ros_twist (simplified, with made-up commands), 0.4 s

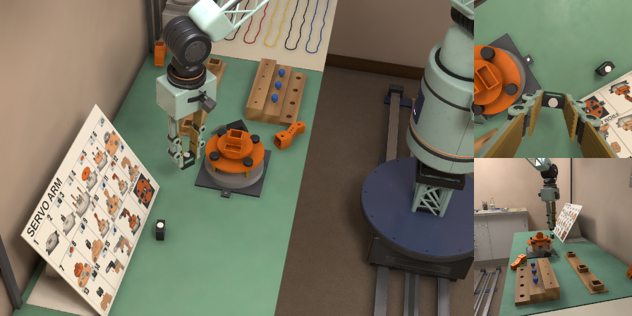R 755 615 151, 2 1 -100, 63 78 2, 39. Base. Camera 426 1780 1339, 12 -70 -71, -98 -20 4

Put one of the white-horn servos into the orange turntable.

twist: {linear: {x: -0.073, y: -0.067, z: 0.049}, angular: {x: 0.01, y: -0.01, z: -0.65}}
gripper: {position: 0.028}
cmd_vel: {linear: {x: 0.000, y: 0.000}, angular: {z: 0.000}}
